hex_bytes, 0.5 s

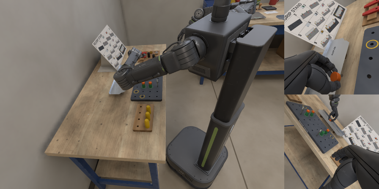R 286 557 1197, 0 100 0, -99 0 -16, 81, tips 13 -10 103, 18 89 104, 3 90 105, -11 90 102, -24 88 86. L -156 655 988, 0 100 0, 69 0 -73, 15, tips 13 -23 104, 20 -51 106, 5 -50 105, -8 -35 49, -18 -35 44. Base. Camera 1593, -8 68 73, 99 11 0

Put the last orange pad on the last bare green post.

7FE7FD801800800800000800800800800800800800800800800800800800800800D4CA0E7A1800800800FF5800800800800800800800800800800800800800800800800800800
